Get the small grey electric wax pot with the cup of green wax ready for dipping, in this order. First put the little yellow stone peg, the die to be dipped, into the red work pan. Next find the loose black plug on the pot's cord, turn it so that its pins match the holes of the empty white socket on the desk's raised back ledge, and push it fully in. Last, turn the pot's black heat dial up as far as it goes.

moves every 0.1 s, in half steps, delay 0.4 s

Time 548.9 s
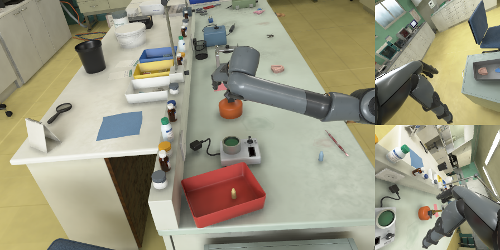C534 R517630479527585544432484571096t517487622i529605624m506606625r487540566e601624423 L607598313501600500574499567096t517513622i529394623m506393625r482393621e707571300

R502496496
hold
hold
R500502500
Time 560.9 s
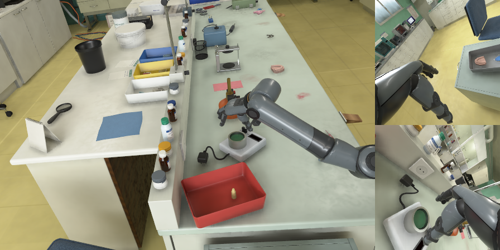C534 R520669485505594535414487549092t517491623i528598626m506602625r487540567e604666415 L607637313501600500574499567096t517513622i529394623m506393625r482393621e707610300

hold
hold
R495524504
R489546509499500498500
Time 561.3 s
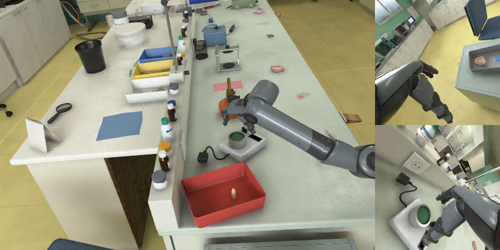C534 R522669483511595530422489562094t517491623i528600625m506602625r487540567e604665415 L607637313501600500574499567096t517513622i529394623m506393625r482393621e707610300

R489556509
R493556508t500505501i500500499m500497500
R497550502t500508501i500497500m500495500
R500540500i500498499m500495500
R502524499i500501499m500495500
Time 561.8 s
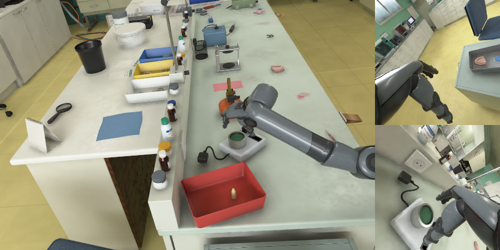C534 R521673484511595530422490561094t517491623i528600625m506602625r487540567e604667416 L607637313501600500574499567096t517513622i529394623m506393625r482393621e707610300

Rt500503500i500503498m500495500
R501500502t500503500i501508498m500495500
Rt500503500m500495500
Rt500503500m500495500
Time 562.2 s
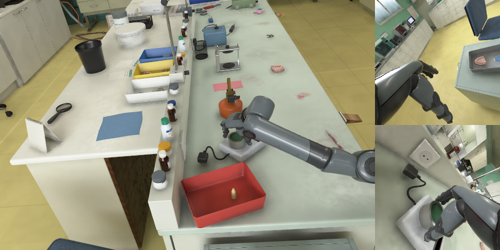C534 R520684485511595530422490562082t517498624i528595627m506598625r487540567e606673417 L607637313501600500574499567096t517513622i529394623m506393625r482393621e707610300

Rt500503500m500495500
R500498500t500503500m500495500
Rt500503500m500495500
Rt500503500m500495500
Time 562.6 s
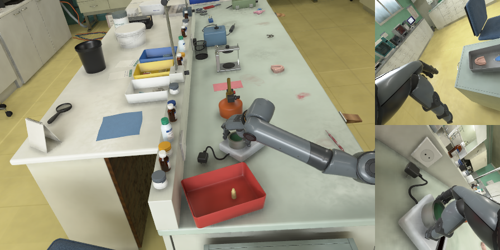C534 R520686485511595530422490561078t517501624i528599626m506592625r487540567e606673417 L607637313501600500574499567096t517513622i529394623m506393625r482393621e707610300

Rt500503500m500495500
Rm500495500
Rt500499500m500499500
Rt500503500i500498501m500498500
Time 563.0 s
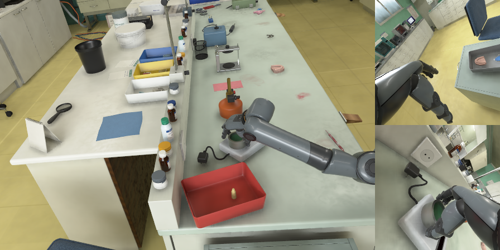C534 R520685485511595530422490562073t517505624i529602625m506586625r487540567e606673417 L607637313501600500574499567096t517513622i529394623m506393625r482393621e707610300

Rt500501500i500499500m500499500
Rt500499500i500501500m500501500
Ri500503499m500502500
Rt500498500i500504499m500503500
Rt500497500i500503499m500503500
Rt500494500i500503499m500508500
Rt500494500i500501500m500511500
Rt500495500i500499501
Ri500497501
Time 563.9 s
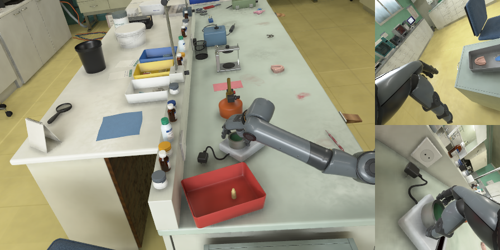C534 R520685485511595530422490562073t517504624i529603624m506585625r487540567e606673417 L607637313501600500575499567096t517513622i529394623m506393625r482393621e707610300

Ri500496501
Ri500497501
Ri500500499
Ri500499499
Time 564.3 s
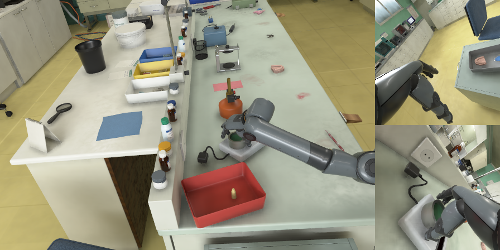C534 R520685485511595530422490562086t517498624i529605624m506595625r487540567e606673417 L607637313501600500574499567096t517513622i529394623m506393625r482393621e707610300

Ri500500499
Ri500502499
Ri500504498
Ri500504498
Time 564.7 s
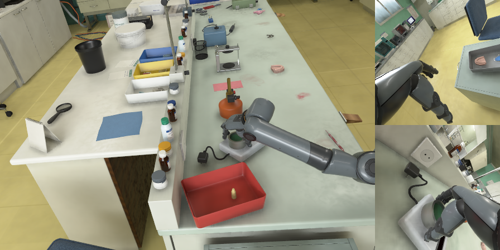C534 R520685485511595530422490562085t517497624i528599626m506597625r487540567e606673417 L607637313501600500574499567096t517513622i529394623m506393625r482393621e707610300

Ri500504498
Ri500504498
Ri500504498
Ri500504498
Ri500504498
Ri500504498
Ri500504498
Ri500504498
Ri500504498
Ri500504498
Ri500504498
Ri500504498
Ri500504498
Ri500504498
Ri500504498
Ri500504498
Ri500504498
Ri500504498
Ri500504498
Ri500504498
Ri500504498
Ri500504498
Ri500504498
Ri500504498
Ri500504498
Ri500504498
Ri500504498
Ri500504498
Ri500504498
Ri500504498
Ri500504498
Ri500504498
Rt500501500i501505498m500498500
Rt500504500i500503498m500496500
Ri500503498m500495500
Ri500503498m500495500
Rt500503500i500503498m500495500
Rt500503500i501508498m500495500
Rt500503500m500495500
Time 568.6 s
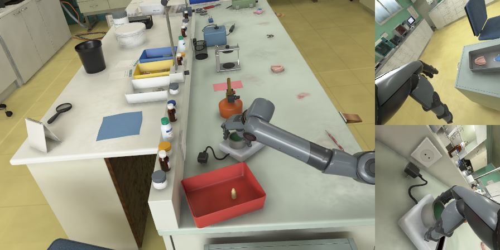C534 R520685485511595530422490562080t517498624i528595627m506595625r487540567e606673417 L607637313501600500574499567096t517513622i529394623m506393625r482393621e707610300

Rt500503500m500495500
Rt500503500m500495500
Rt500503500m500495500
Rt500503500m500495500
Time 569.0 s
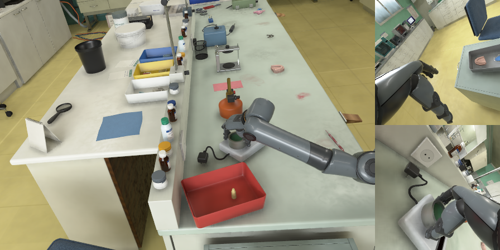C534 R520685485511595530422490562073t517502624i528595627m506589625r487540567e606673417 L607637313501600500574499567096t517513622i529394623m506393625r482393621e707610300

Rt500499500m500499500
Rt500511500i500494502m500494499r500500499
Rt501524498i499488503m500488497r500500497
Rt502534495i499483503m500484496
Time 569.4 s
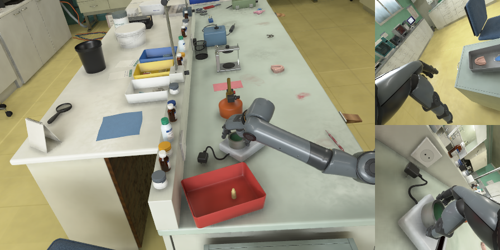C534 R520685485511595530422490562071t517505624i529602625m506583625r487540567e606673417 L607637313501600500574499567096t517513622i529394623m506393625r482393621e707610300

Rt502531495i499487502m500484496r500500497
Rt502531494i499490500m500480495r500500497
Rt502531494i500493500r500500497
Ri500494500m500479495r500500497
Ri500496500r500500497
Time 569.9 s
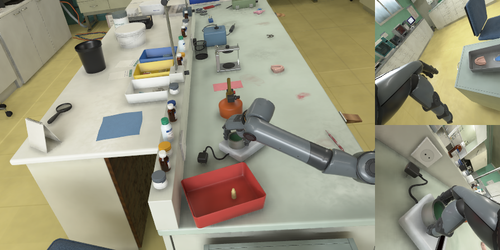C534 R520685485511595530422490562061t517510624i528591627m506583625r487540564e606673417 L607637313501600500574499567096t517513622i529394623m506393625r482393621e707610300

R500498500501500502500
R500498503501496502500i500496500r500501498
R499498508501490502500
R497498515501484502500e499494498
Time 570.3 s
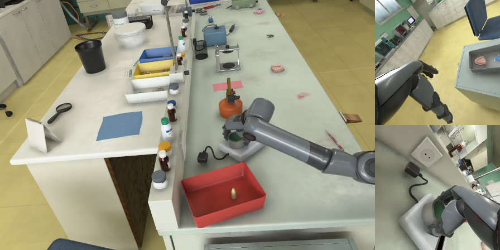C534 R520686485512595530422490562059t517510624i527588627m506583625r487540561e606673417 L607637313501600500574499567096t517513622i529394623m506393625r482393621e707610300

R495498519501480502500i500496500r500501499
R495498522501478502500
R493498523501476502500
R492498522500474503500t500530494i500496500r500501499
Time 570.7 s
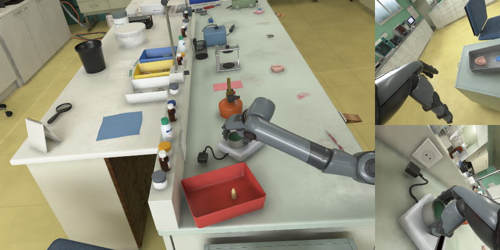C534 R520686486510595531419490558058t518511624i527588627m506583625r487541558e606673417 L607637313501600500574499567096t517513622i529394623m506393625r482393621e707610300

R491498520500474503500
R488498520500474503500
R485498520501474502500
R485498520501474502500
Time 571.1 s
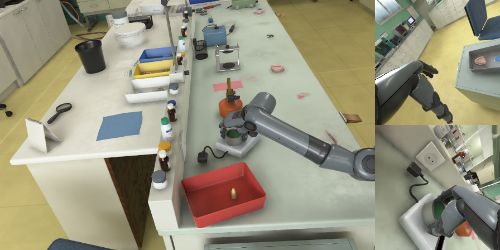C534 R519685490506595532411490545058t518511624i527588627m506584625r487542557e605672419 L607637313501600500575499567096t517513622i529394623m506393625r482393621e707610300

R484498518500474503500
R480496516500474503500
R480496516500474503500
R478496515500474503500
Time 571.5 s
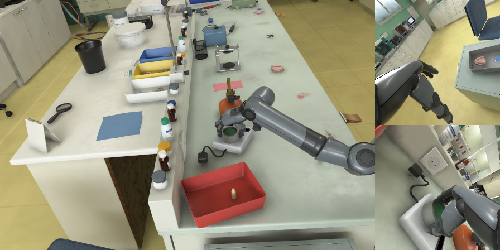C534 R516685495499595533404490527058t517511624i527588626m506584625r486543557e603670423 L607637313501600500575499567096t517513622i529394623m506393625r482393621e707610300

R477496513500474503500
R474496513500474503500
R474496513500474503500i501496501m500478494
R474494513500476503500
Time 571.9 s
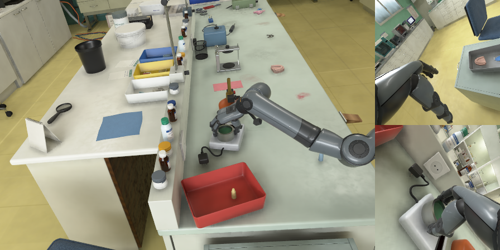C534 R511686499492595532401490506058t517511624i527588626m506584625r486543557e601666429 L607637314501600500575499567096t517513622i529394623m506393625r482393621e707610300

R475494510500478503500t500529495i501495501
R478494507500480503500
R484494505500484503500i501495501
R490494503500490503500i501495501
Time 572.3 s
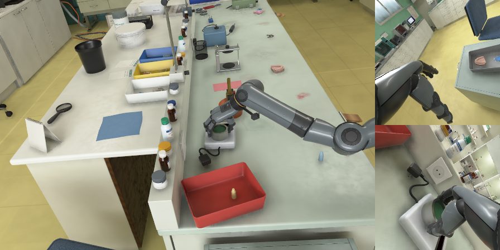C534 R506686502487595530401490489058t517511624i527589626m506584625r486543557e599661437 L607637314501600500574499567096t517513622i529394623m506393625r482393621e707610300

Ri501495501
Ri501494500
Ri501494500
Ri501494500
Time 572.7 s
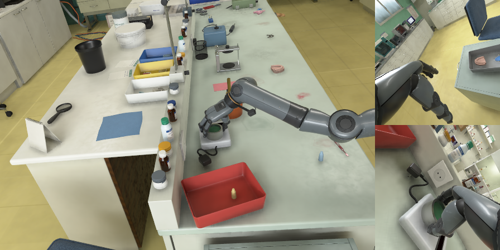C534 R501686504483595527404491474059t517511624i527589627m506584625r486543557e598656446 L607637314501600500575499567096t517513622i529394623m506393625r482393621e707610300

R503496500i501496501
R503500500i501496501
Rt501515499i500498500m500488498
R502500499t501500500i500499500m500499500
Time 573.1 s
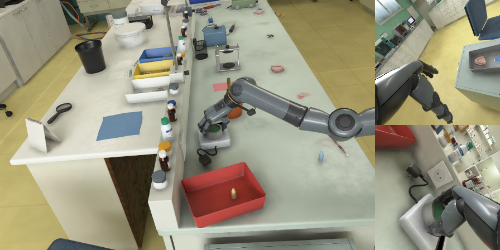C534 R500686504483595527404490473058t516511624i527588627m506584625r486543557e598655447 L607637314501600500574499567096t517513622i529394623m506393625r482393621e707610300

Rt501499500m500501500
Rt500499500i500501500m500501500
Rt500499500i500502501m500502500
Rt500498500m500502500
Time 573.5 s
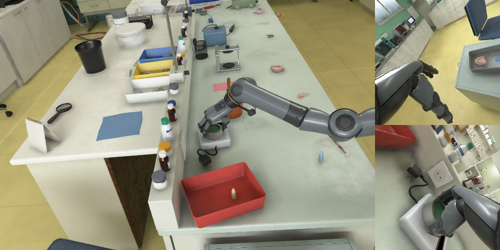C534 R500686504482595527404490473060t516510624i527589627m506584625r486543557e598655447 L607637313501600500574499567096t517513622i529394623m506393625r482393621e707610300

Rt501488499i501507499m500511499r500499504
R500500500t501483499i501512496m500515499r500498506
Ri502515495r500498507
Ri501509497r500499505
Rt500498500i500503499r500500504
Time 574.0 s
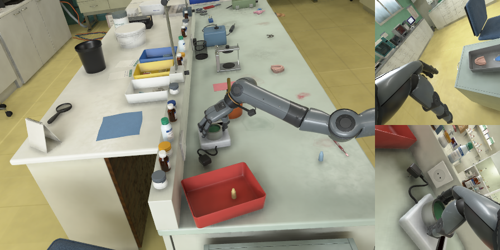C534 R500686504482595527404490473066t516508624i528593627m506587625r486543557e598656447 L607637313501600500574499567096t517513622i529394623m506393625r482393621e707610300

Ri500499501
Rt500501501r500500502
R500498500
R500484500
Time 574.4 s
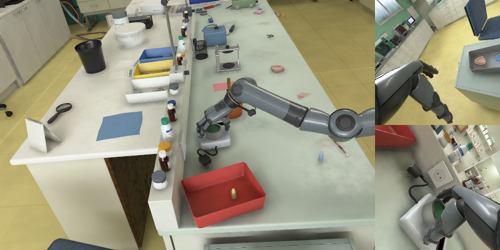C534 R500686504482595527404490473096t517491623i529607623m506601625r487540564e598656447 L607637314501600500575499567096t517513622i529394623m506393625r482393621e707610300

R500462500i500499500e496474498
R499444486502496499500t500501500i499494501m500499500
R495440458506490498500t500506501i499493502m500496500r500500499
R487450429509484498500t500501500i500495501m500498500r500500501
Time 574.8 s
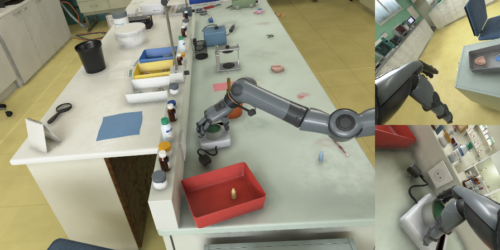C534 R500686504482595527404490473096t517491623i529606623m506602624r487540567e598656447 L607637314501600500575499567096t517513622i529394623m506393625r482393621e707610300

R478470408509480495500t500505500i499494500m500495500r500500501
R471486403511478494500t500509500i499490500m500491500r500500501
R466496407512480496500t500505501i500499500m500497500r500500499
R468498418510484497500t500514501i500495501m500492500r500500497
